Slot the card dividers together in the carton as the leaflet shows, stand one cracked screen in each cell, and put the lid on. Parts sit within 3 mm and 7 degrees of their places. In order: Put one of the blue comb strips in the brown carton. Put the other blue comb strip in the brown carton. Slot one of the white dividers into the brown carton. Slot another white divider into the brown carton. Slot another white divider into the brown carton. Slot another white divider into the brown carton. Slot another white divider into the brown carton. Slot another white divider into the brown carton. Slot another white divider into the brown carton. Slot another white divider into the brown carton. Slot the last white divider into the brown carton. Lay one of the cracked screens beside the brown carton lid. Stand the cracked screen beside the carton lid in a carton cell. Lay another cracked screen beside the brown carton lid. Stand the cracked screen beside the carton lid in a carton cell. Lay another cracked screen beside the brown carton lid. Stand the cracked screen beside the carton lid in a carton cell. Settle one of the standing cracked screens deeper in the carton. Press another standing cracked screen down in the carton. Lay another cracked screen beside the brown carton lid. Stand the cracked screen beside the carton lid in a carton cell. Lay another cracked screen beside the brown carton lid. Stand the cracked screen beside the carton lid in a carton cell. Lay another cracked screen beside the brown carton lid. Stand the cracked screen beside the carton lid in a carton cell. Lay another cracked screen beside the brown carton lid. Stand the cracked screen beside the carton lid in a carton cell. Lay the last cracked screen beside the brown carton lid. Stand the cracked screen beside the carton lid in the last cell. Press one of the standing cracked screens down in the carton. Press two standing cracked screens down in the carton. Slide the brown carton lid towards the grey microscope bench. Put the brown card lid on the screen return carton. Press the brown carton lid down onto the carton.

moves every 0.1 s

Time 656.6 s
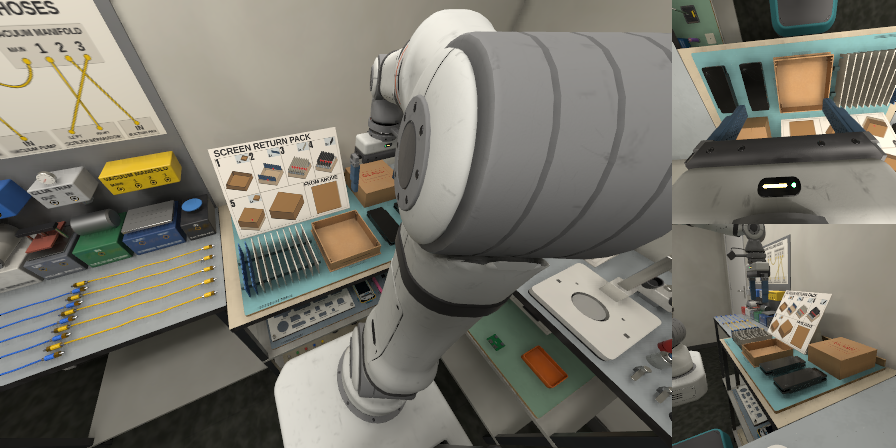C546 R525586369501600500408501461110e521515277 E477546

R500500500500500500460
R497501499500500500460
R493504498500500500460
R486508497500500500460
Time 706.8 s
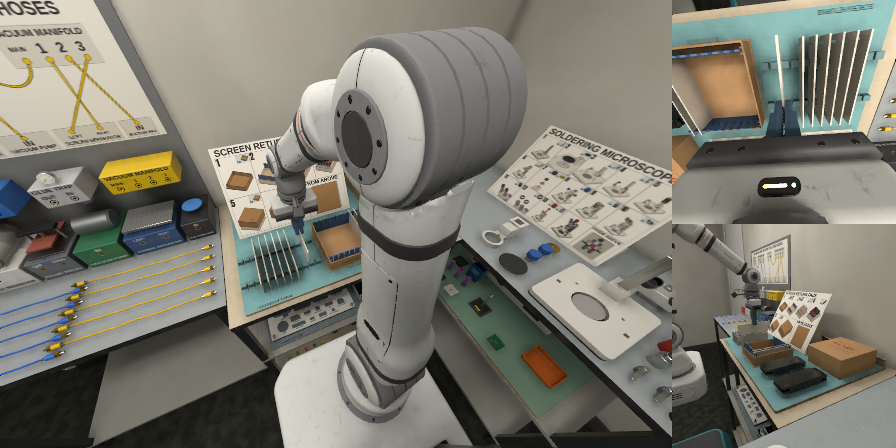C546 R475621360500600500408500461002e515516290 E477546

R550495521
R553500523
R554501523
R552501522
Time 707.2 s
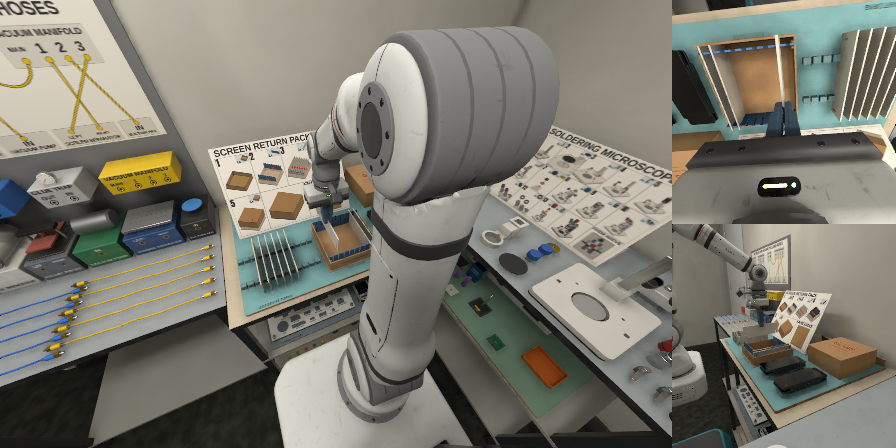C546 R496619369500600499408500461002e518516291 E477546

R548500520
R540500517
R531502512
R519507508
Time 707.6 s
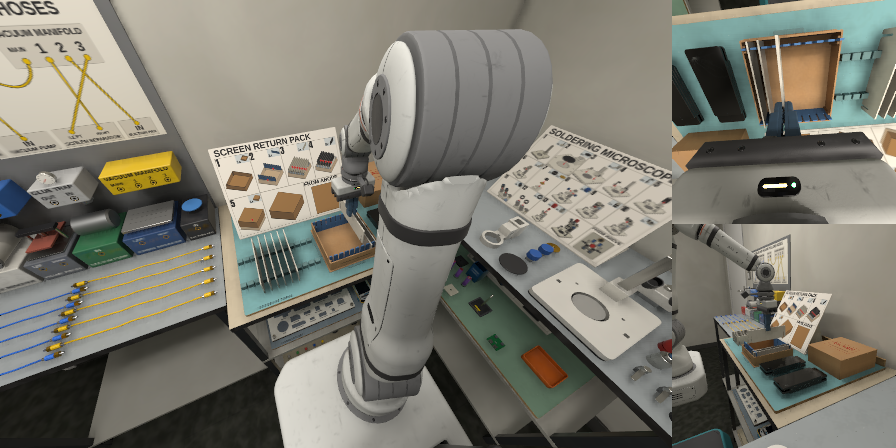C546 R511619375500600500408500461002e520516295 E477546

R510510504
R504512501
R501511500
R500509499
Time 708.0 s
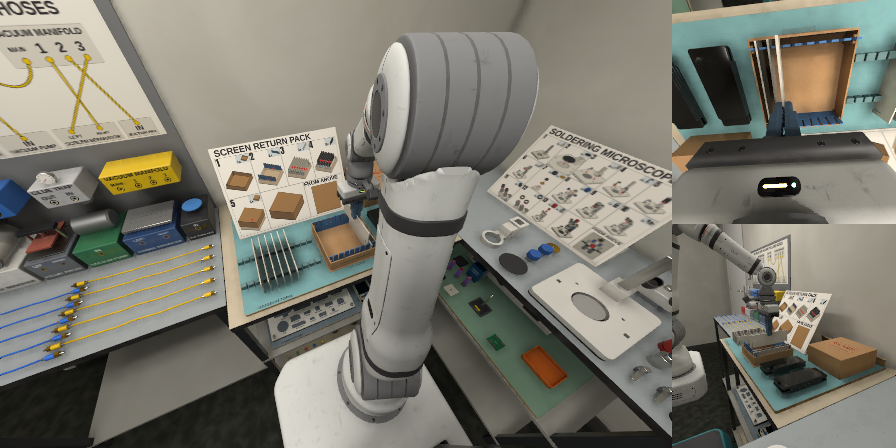C546 R515624377501600500408500461002e520517298 E477546

R499508500
R500507499
R500507500
R500508500
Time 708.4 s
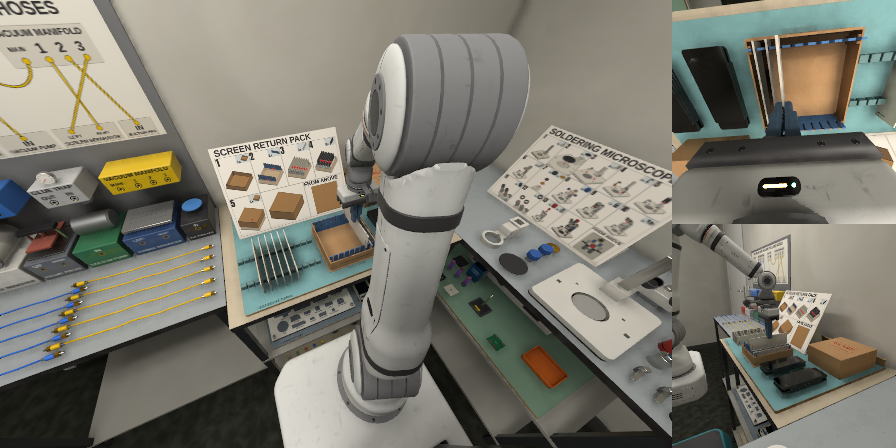C546 R515627377501600500408501461002e520517300 E477546

R500510500
R500511499
R500512499
R500512500
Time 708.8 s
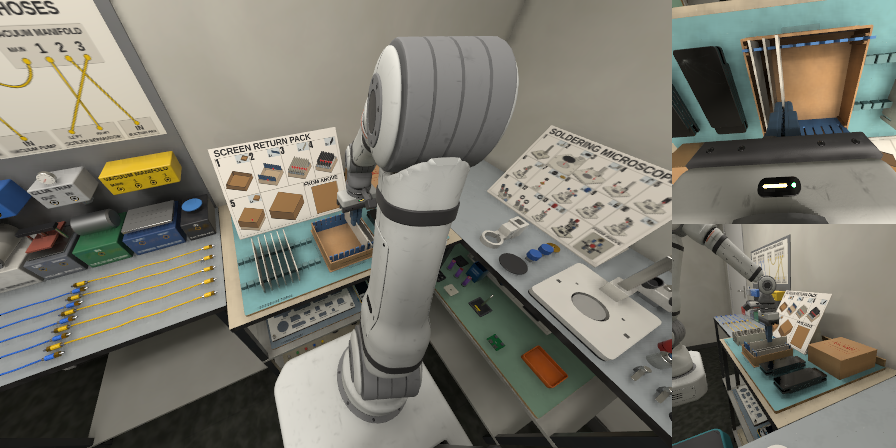C546 R515632377501600500408501461002e520518303 E477546

R500511500
R500511500
R500511500
R500511500
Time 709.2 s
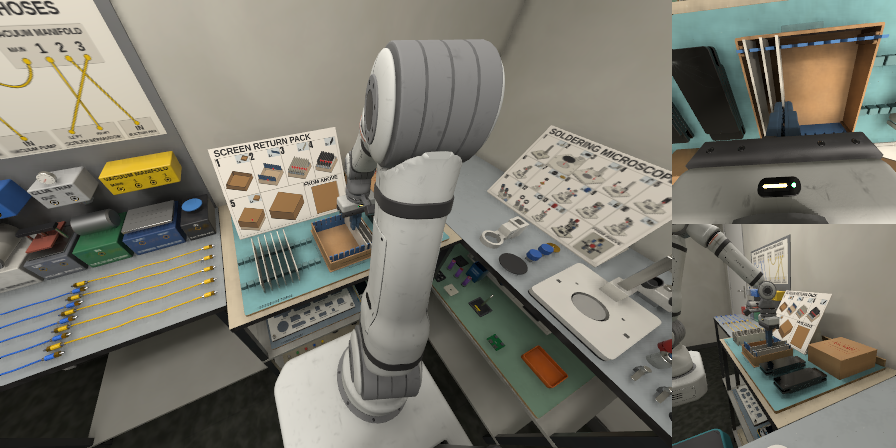C546 R515636377501600500408501461002e520519306 E477546

R500509500
R500506500
hold
R500502500
hold
R500502500500500500514
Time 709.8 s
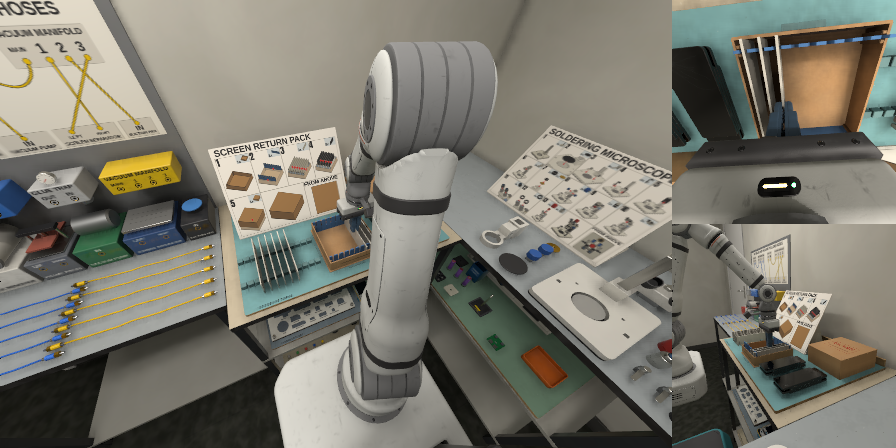C546 R515638377501600500408501461002e520519307 E477546

R500502500500500500507
hold
hold
hold
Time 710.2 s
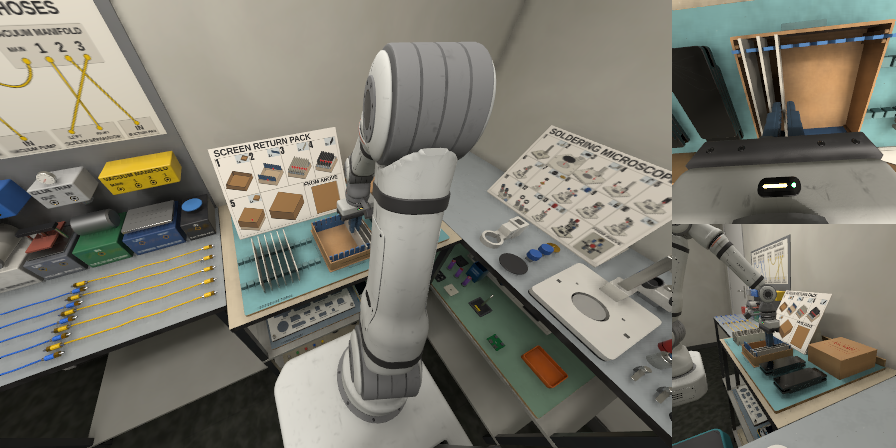C546 R515639377501600500408501461008e520519307 E477546

hold
R500494500
R500487500
R497479498
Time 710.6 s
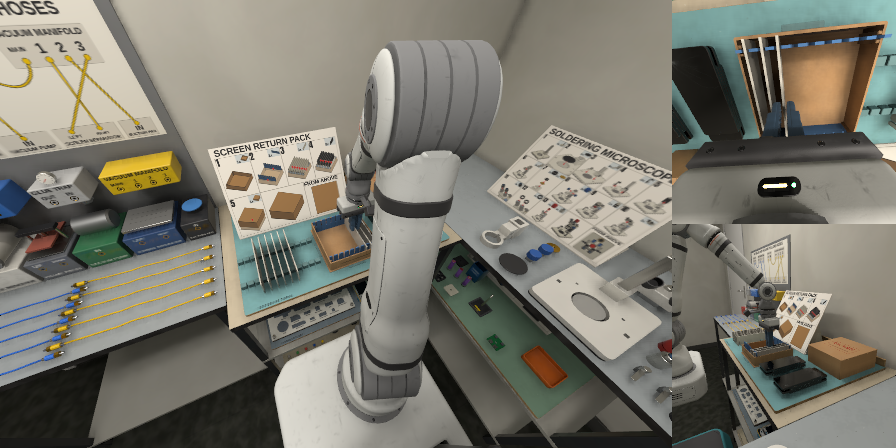C546 R515636377501600500408501461008e520519306 E477546

R491477495
R477484490
R463493485
R453499481
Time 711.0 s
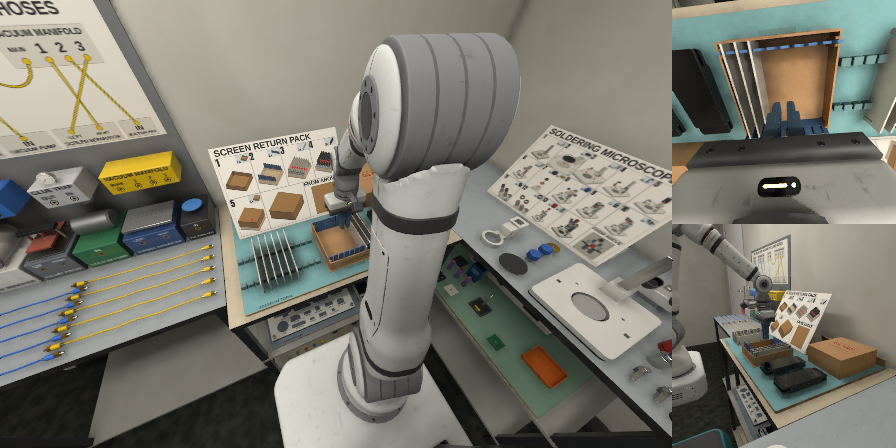C546 R504630372501600500408501461008e518517299 E477546

R448499479
R446499478
R445500477
R446500477
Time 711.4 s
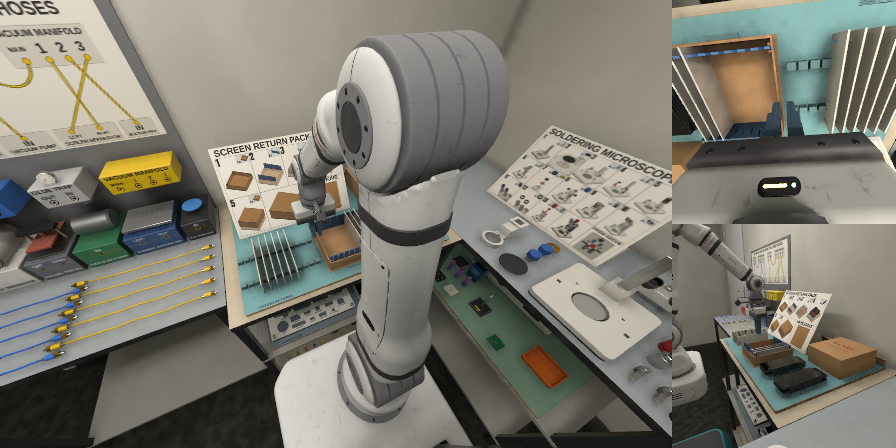C546 R485630364501600500408501461008e514517295 E477546

R449500478
R457501482
R466503486
R479508492
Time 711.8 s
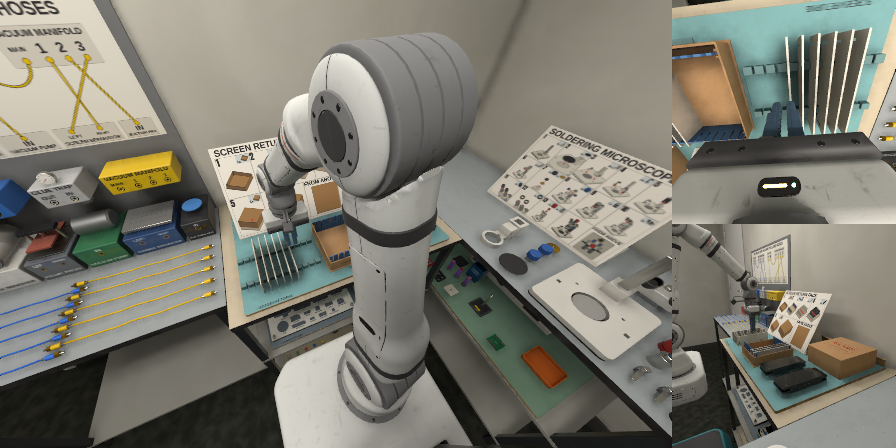C546 R466631356501600500408501461008e509517295 E477546

R489514496
R497516499
R499514499
R500512500
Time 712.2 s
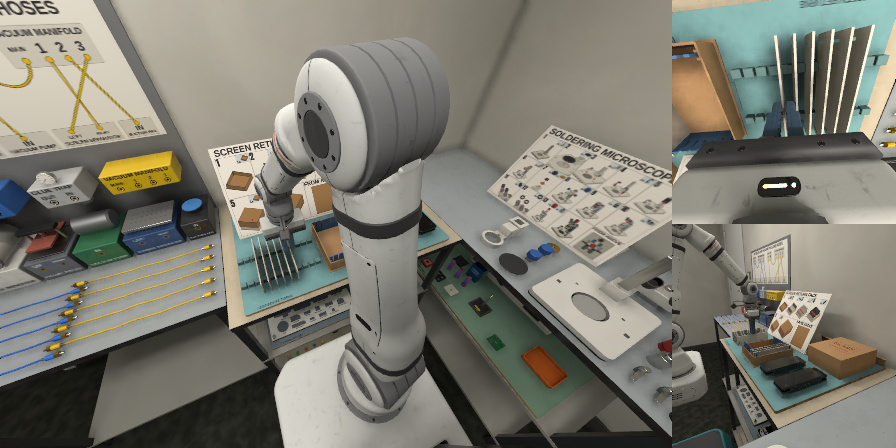C546 R464637355501600500408501461008e506518298 E477546

R500510500
R500507500
hold
hold
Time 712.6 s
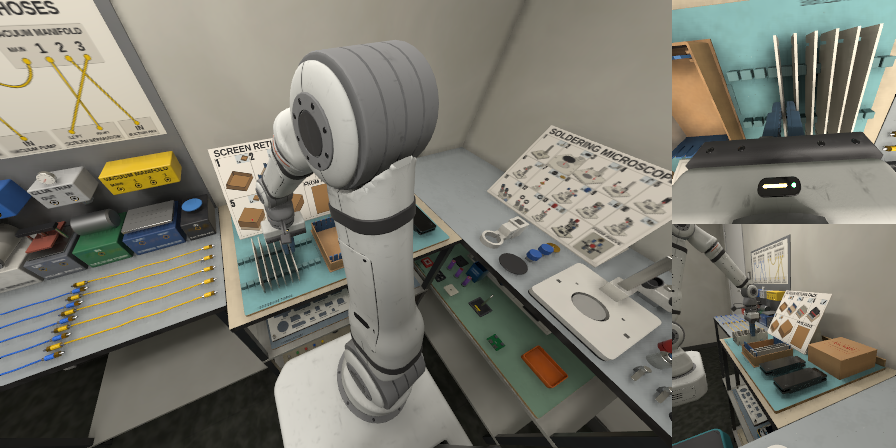C546 R464639355501600500408501461008e505519300 E477546

hold
hold
hold
R500499500500500500492
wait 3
R500500500
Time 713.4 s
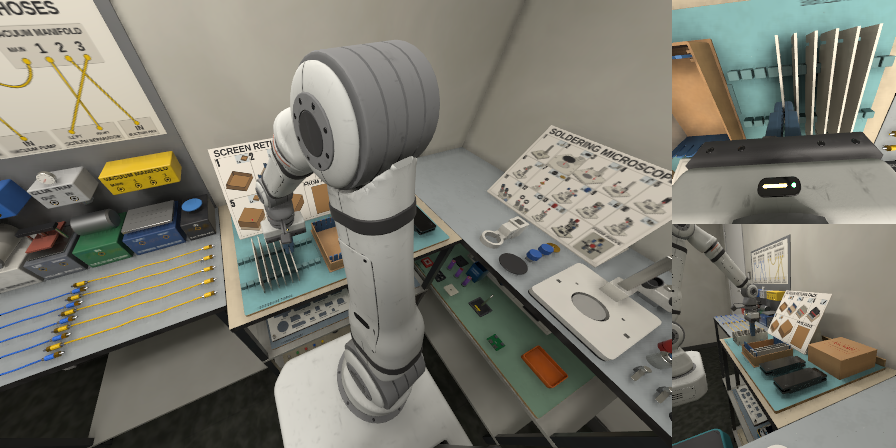C546 R464639355501600500408501461002e505519300 E477546

hold
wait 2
R500495500
R500489500
R500483500
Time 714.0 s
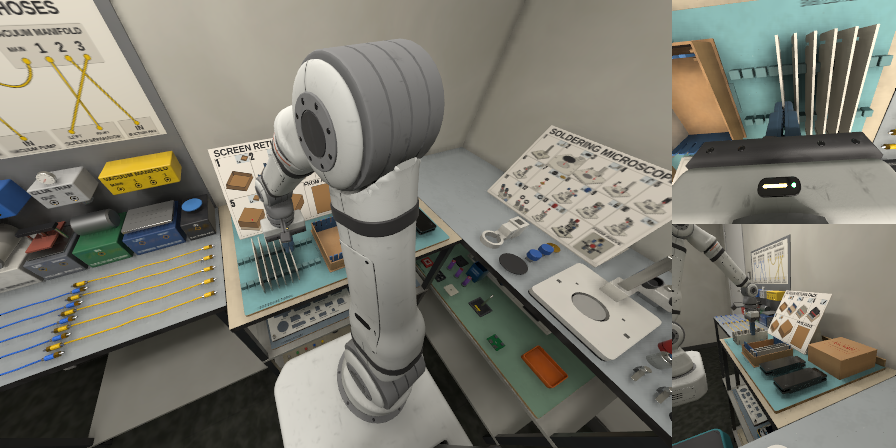C546 R465637355501600500408501461002e506518298 E477546

R500480500
R500472500
R503465501
R516467507
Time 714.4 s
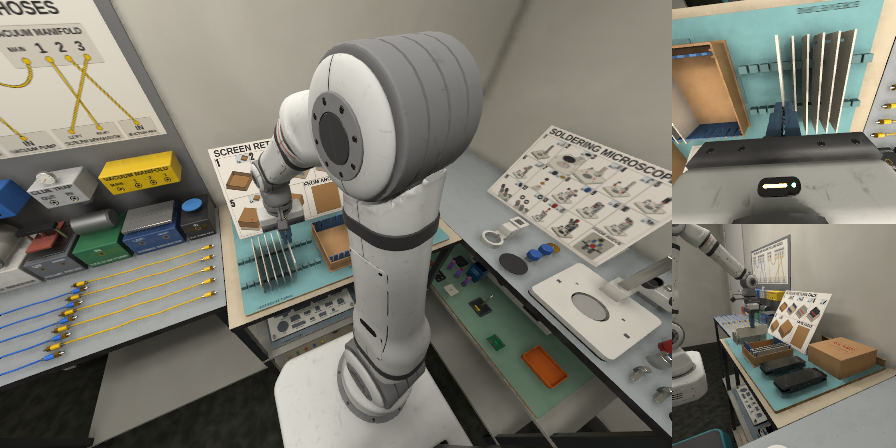C546 R465626355501600500408501461002e510517293 E477546

R531476514
R544488519
R550496520
R553500521
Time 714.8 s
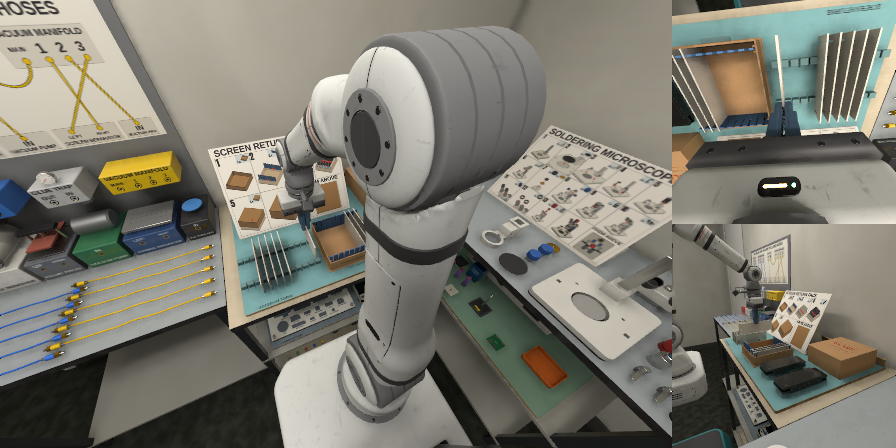C546 R481619362500600499408500461002e516516290 E477546

R553500522
R552500522
R549501521
R541501518
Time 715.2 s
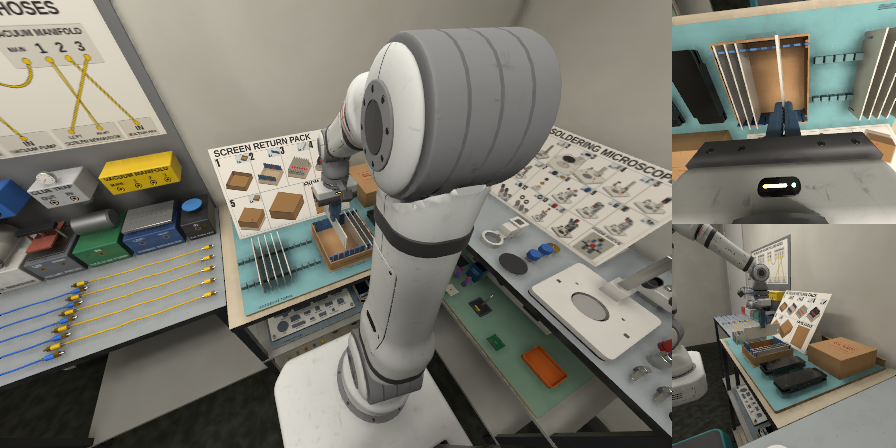C546 R499619370500600499408500461002e518516292 E477546

R532502513
R520506508
R511511504
R504512502
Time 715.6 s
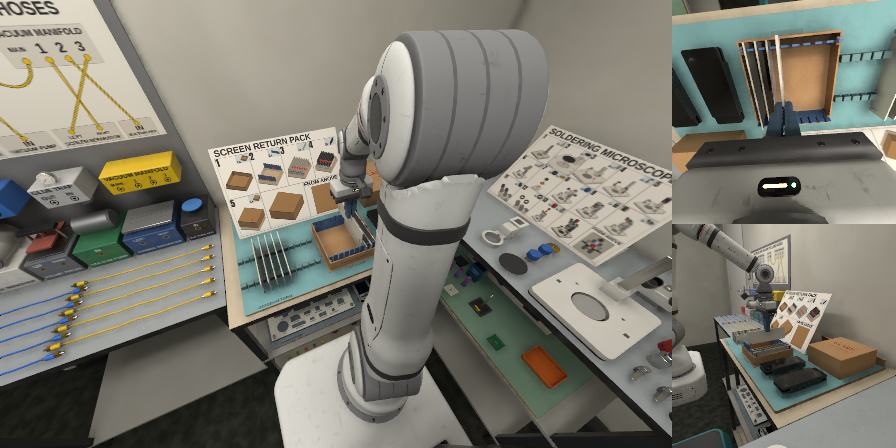C546 R511621375501600500408500461002e519516296 E477546

R501511500
R500509500
R500508500
R500507500
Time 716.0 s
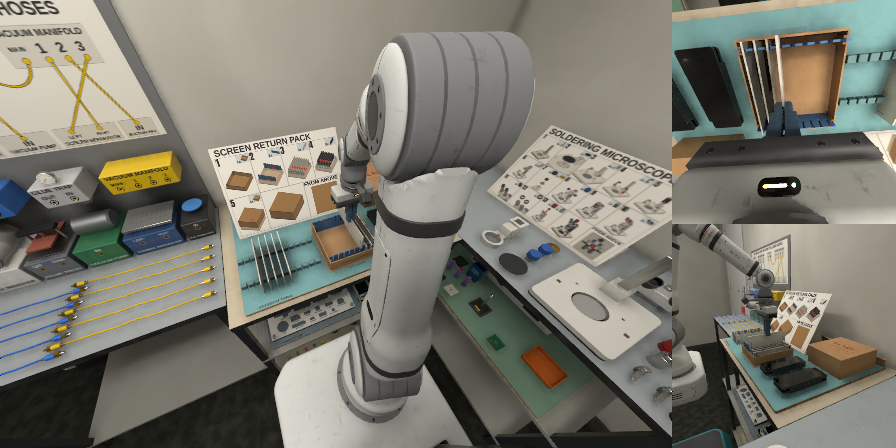C546 R511626375501600500408501461002e519517298 E477546

R500507499
R500509500
R500510500
R500511500
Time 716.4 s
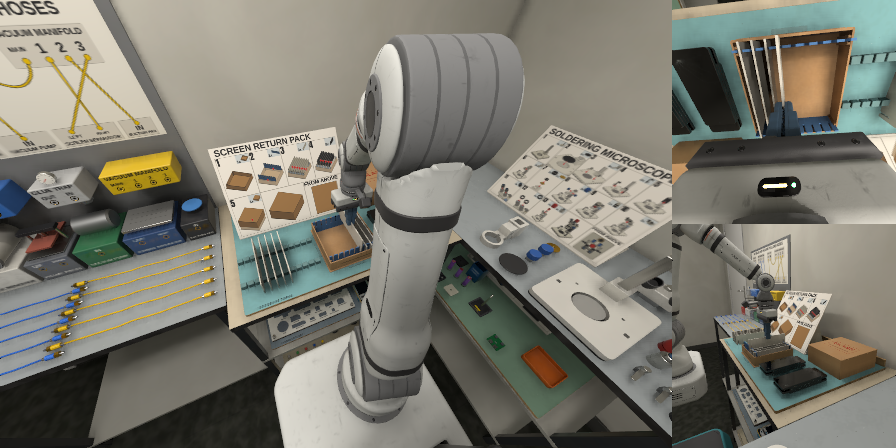C546 R511629375501600500408501461002e519517300 E477546

R500511500
R500512500
R500512500
R500511499
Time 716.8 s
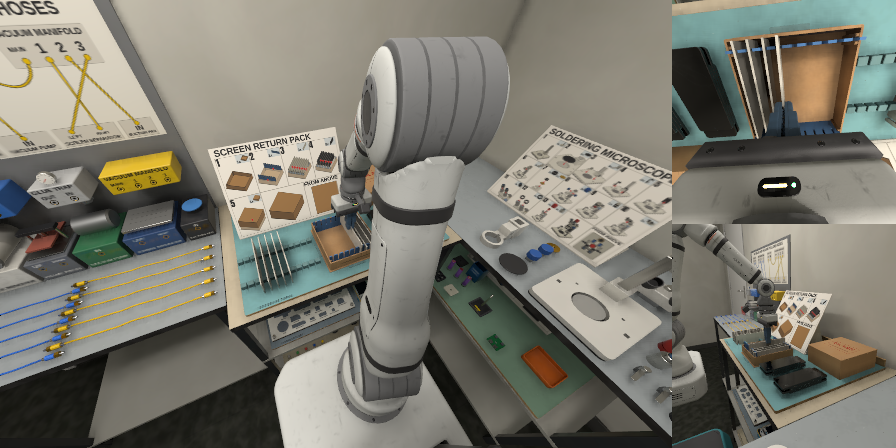C546 R511634375501600500408501461002e519518303 E477546

R500511499
R500511500
R499510501
hold
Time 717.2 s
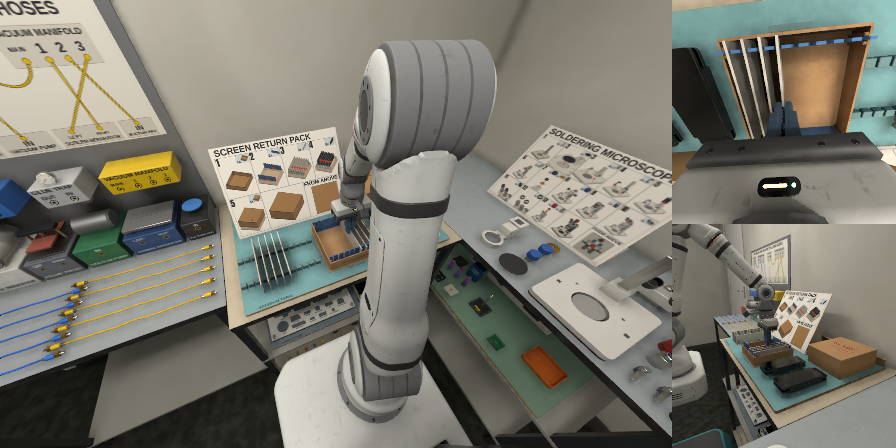C546 R511638375501600499408501461002e518519306 E477546

R500503500
hold
hold
R500503500500500500514
R500503500500500500507
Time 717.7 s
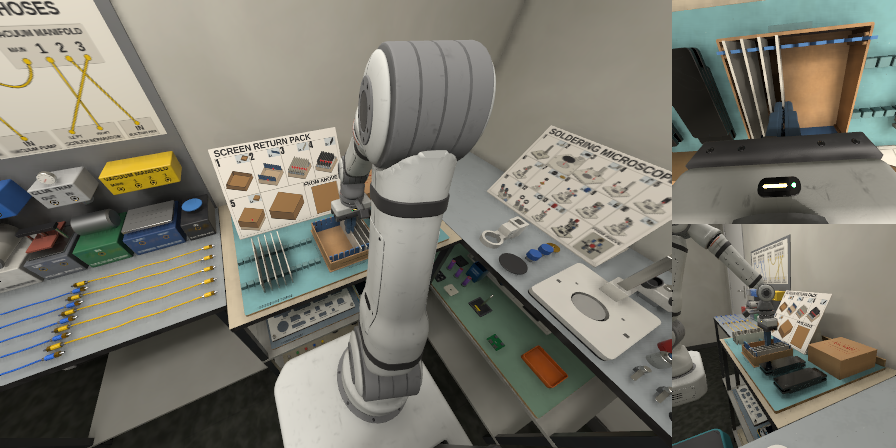C546 R511638375501600500408501461002e518519306 E477546

hold
hold
hold
hold
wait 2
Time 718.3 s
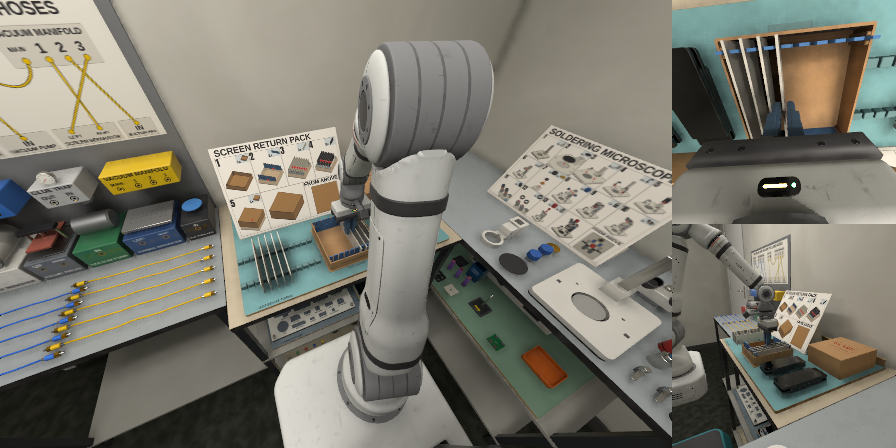C546 R511639375501600500408501461008e518519306 E477546

hold
R500495500
R500489500
R498481499
R494478498
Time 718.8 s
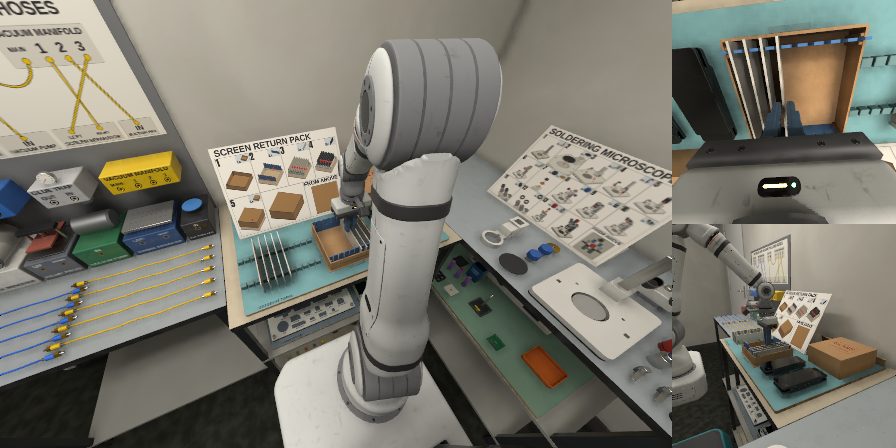C546 R511636375501600500408501461008e519518303 E477546

R483483493
R471491488
R461497484
R455498481
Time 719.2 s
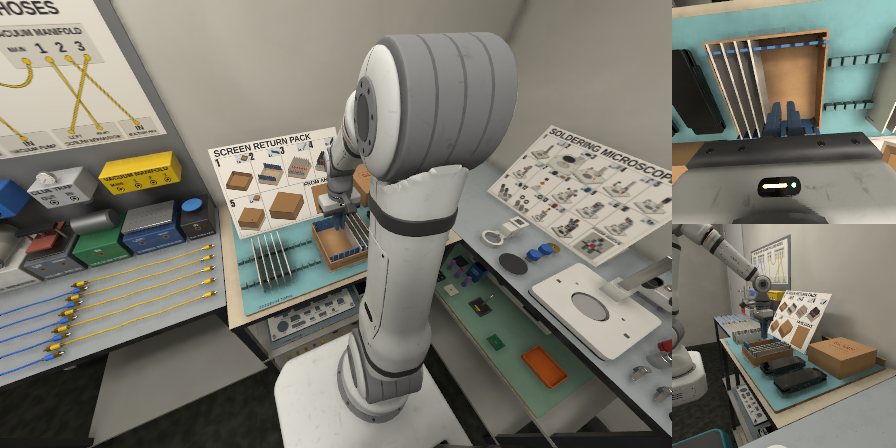C546 R503630371501600500408501461008e517517298 E477546

R452499480
R450500479
R450501479
R451501479
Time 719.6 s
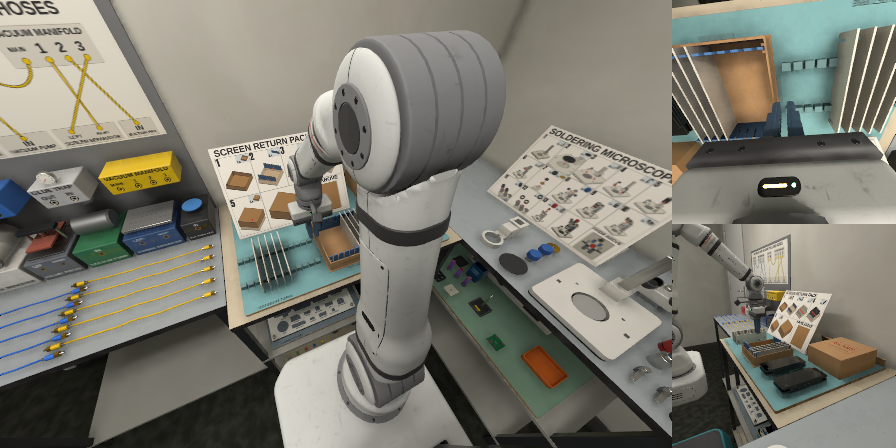C546 R483630363501600500408501461008e513517295 E477546

R454500480
R459501483
R467503486
R475505490
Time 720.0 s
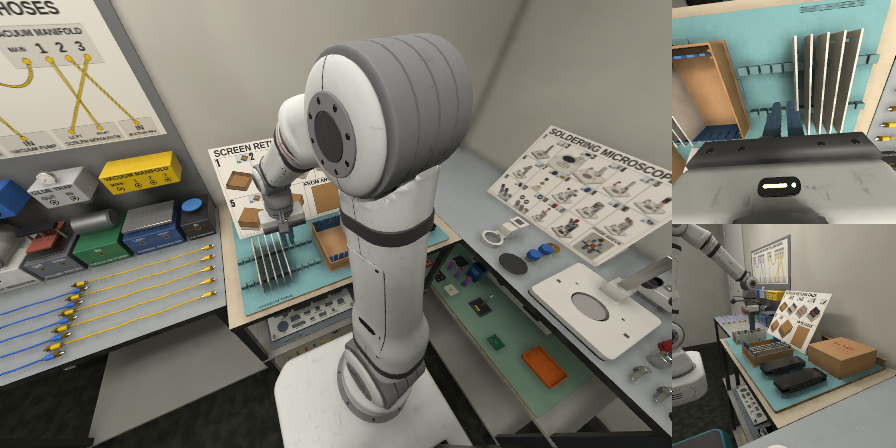C546 R464631355501600500408501461008e508517295 E477546

R486509494
R494514497
R499515499
R500513500
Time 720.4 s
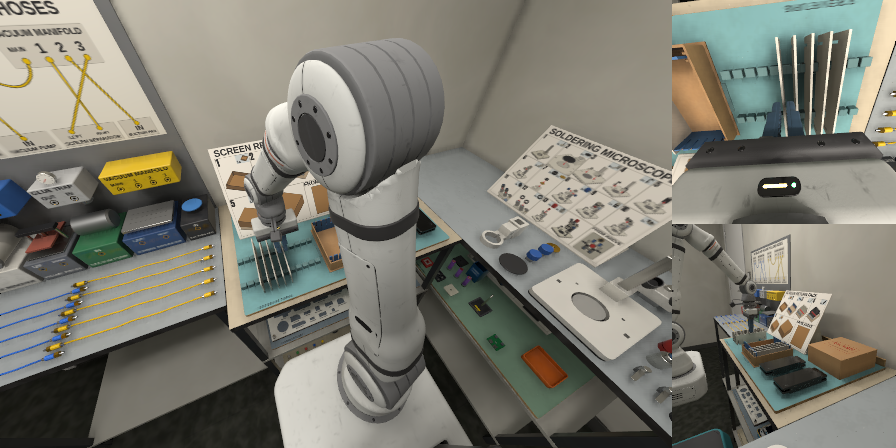C546 R460635353501600499408501461008e505518298 E477546

R500510501
R500509500
R500505500
R500502500
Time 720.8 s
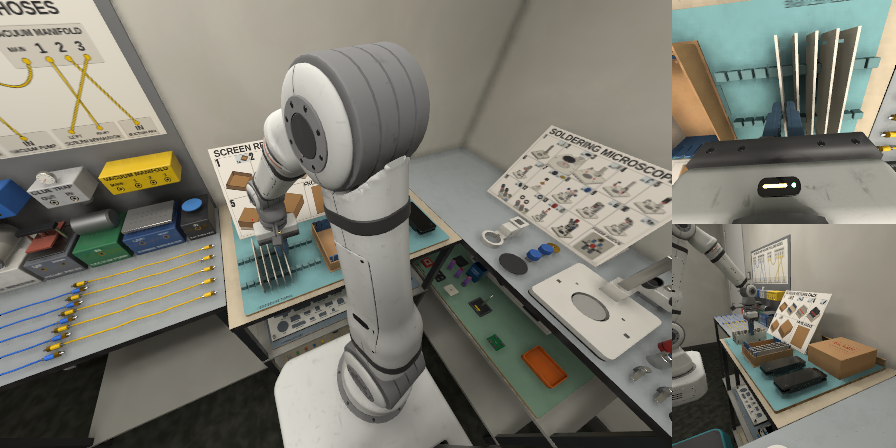C546 R460639353501600500408501461008e503519300 E477546

hold
hold
R500500500500500500492
hold
hold
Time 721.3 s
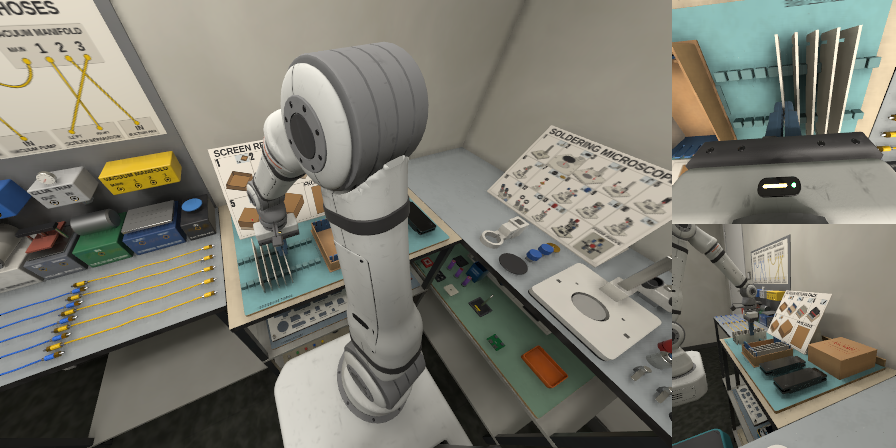C546 R460639353501600500408501461003e503519300 E477546

hold
hold
hold
R500494499
R500489499
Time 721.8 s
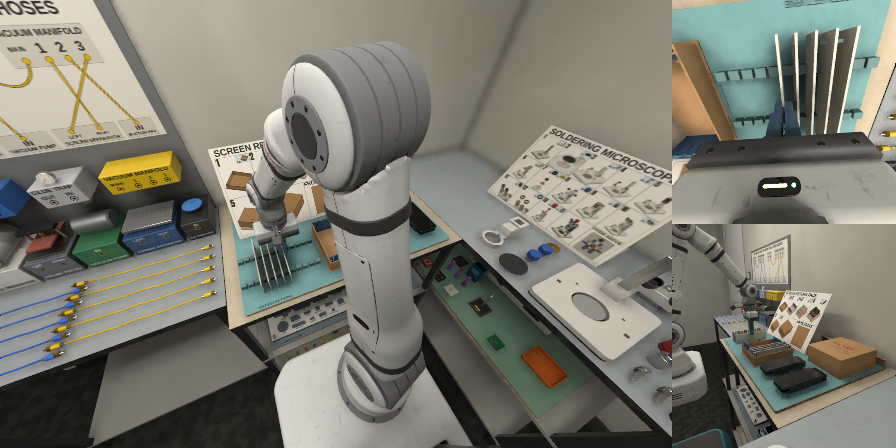C546 R460639353501600499408501461002e504519299 E477546

R500483500
R500479501
R500471501
R503466501
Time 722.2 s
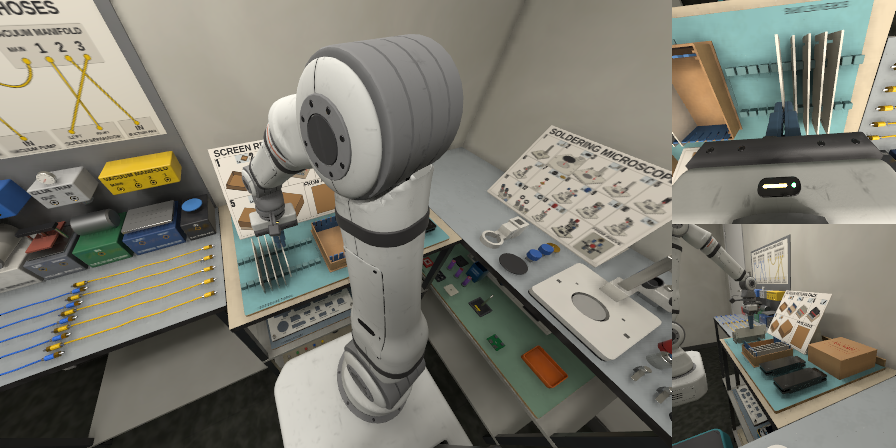C546 R460628353501600500408501461002e507517295 E477546

R517468506
R533476513
R545487519
R550495522
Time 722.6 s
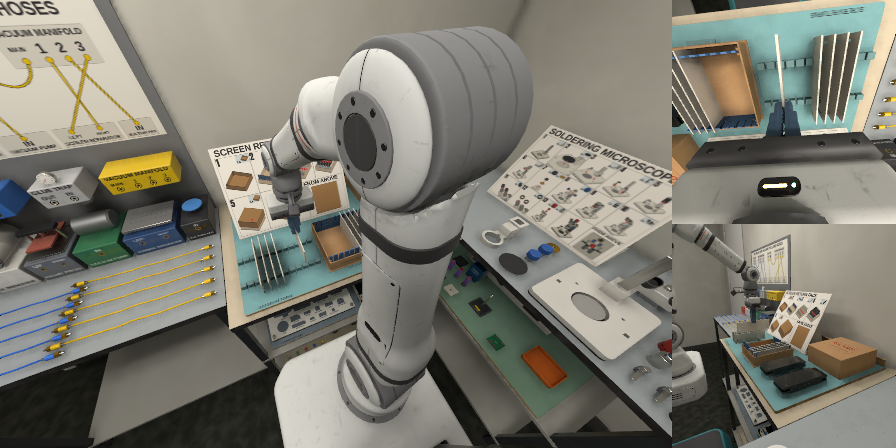C546 R474619359500600499408500461002e514516290 E477546

R553500523
R553501522
R552501521
R549500520
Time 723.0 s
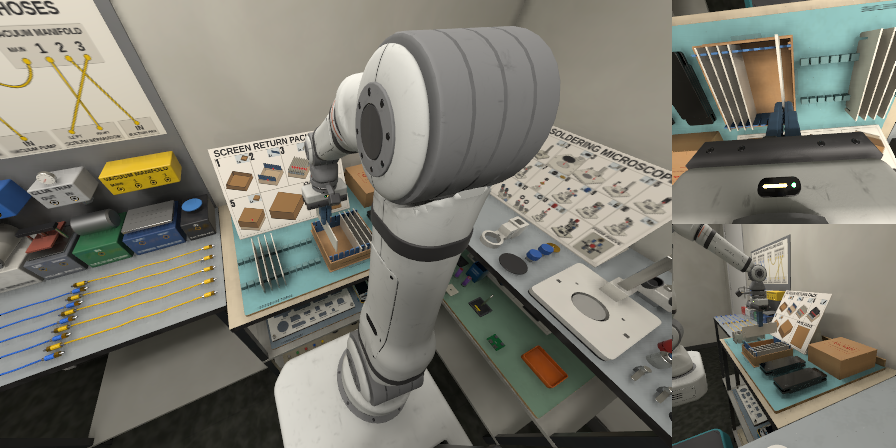C546 R495619368500600499408500461002e517516290 E477546

R542501517
R533502513
R521506509
R511509505
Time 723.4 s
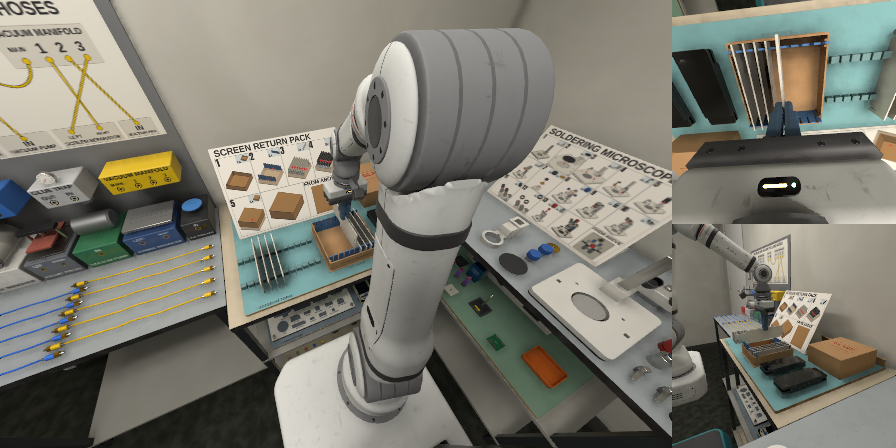C546 R507621373501600499408500461002e519516294 E477546

R504512502
R501511500
R500509500
R499508500
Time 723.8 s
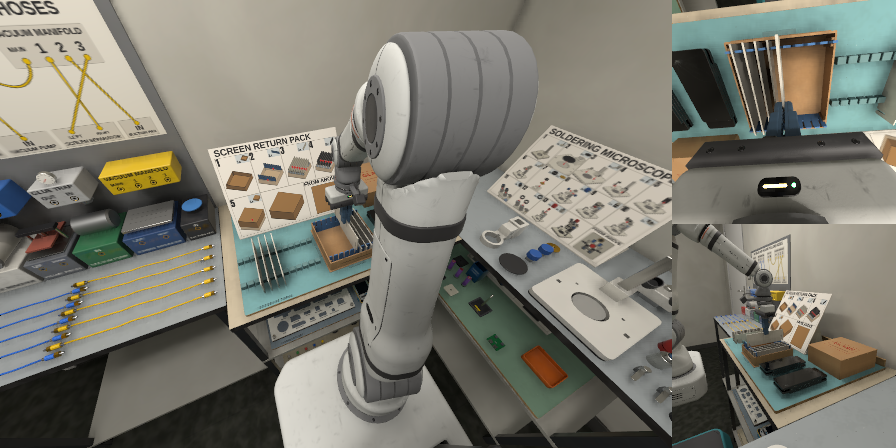C546 R507625373501600500408501461002e519517296 E477546

R499507500
R500507500
R500508500
R500511500
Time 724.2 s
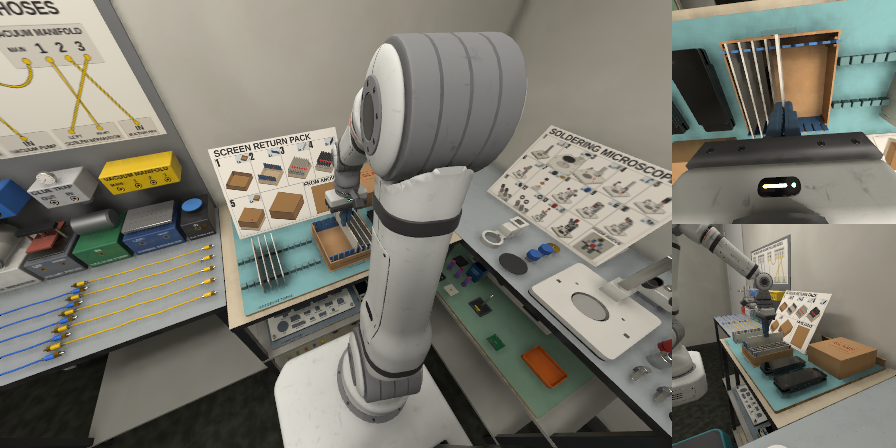C546 R507628373501600499408501461002e518517298 E477546

R500512500
R500511500
R500511499
R500512499
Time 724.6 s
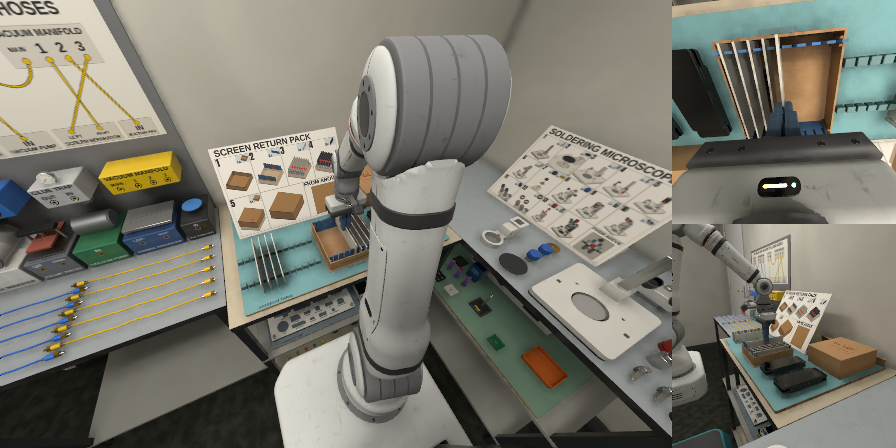C546 R507633373501600500408501461002e518518301 E477546

R500512500
R500512500
R500511500
R500510500
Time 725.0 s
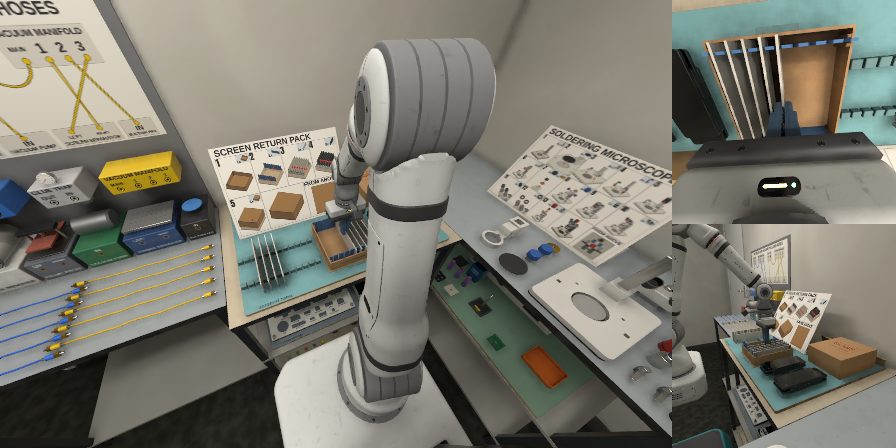C546 R507638373501600499408501461002e517519304 E477546

hold
hold
R500502500500500500514
R500502500500500500507
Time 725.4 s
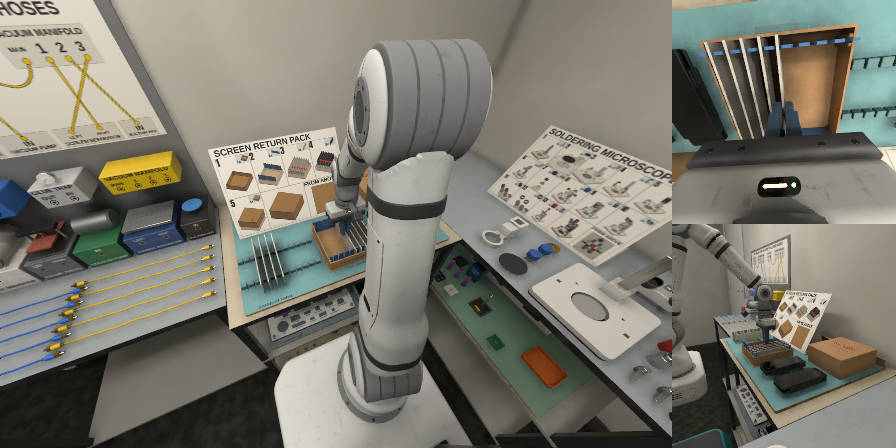C546 R507639373501600499408501461004e517519305 E477546

R500502500
hold
hold
hold
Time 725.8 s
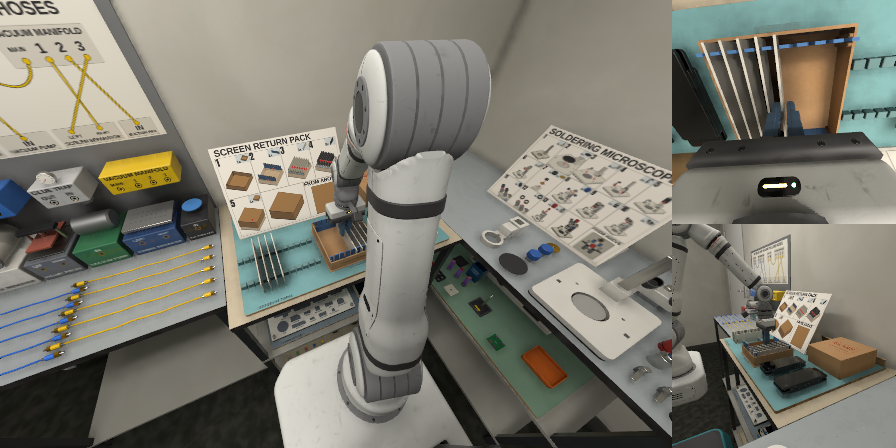C546 R507639373501600499408501461008e517519305 E477546

hold
hold
R500494500
R499488500
R498481499
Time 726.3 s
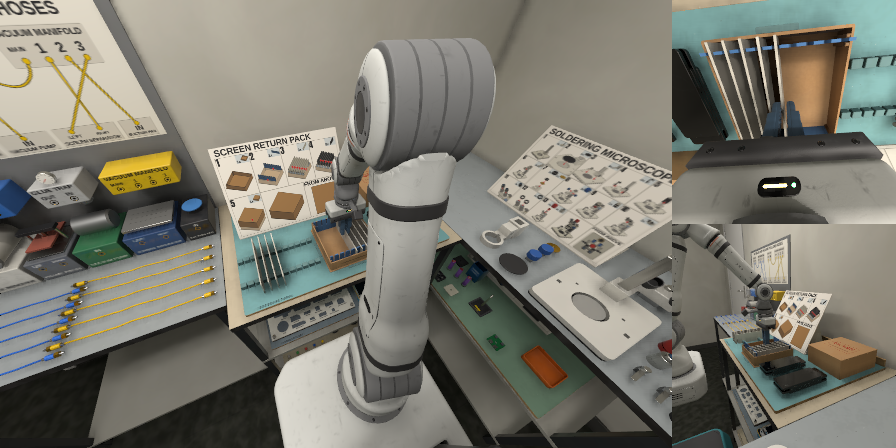C546 R507637373501600499408501461008e517518304 E477546

R494479497
R483484493
R471492488
R460497484
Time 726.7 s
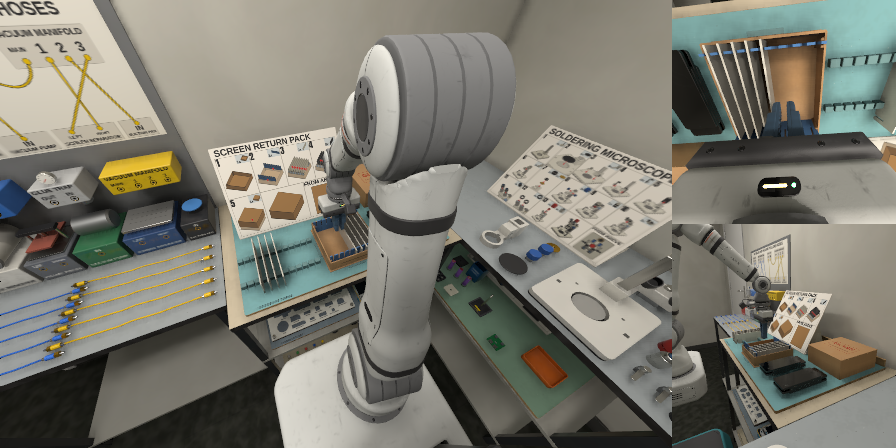C546 R500631370501600500408501461008e517517298 E477546

R454499482
R451500479
R451500479
R451500478500500501500
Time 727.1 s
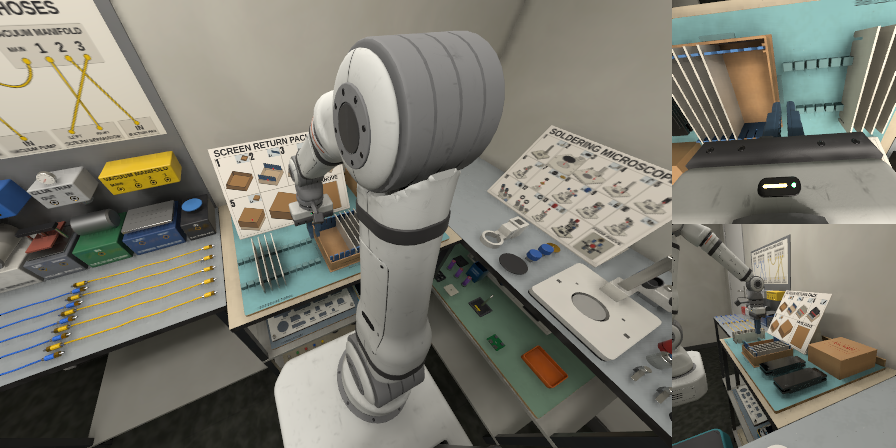C546 R484630363501600500408501461008e513517295 E477546

R451500479
R452500480
R456500482
R465502485
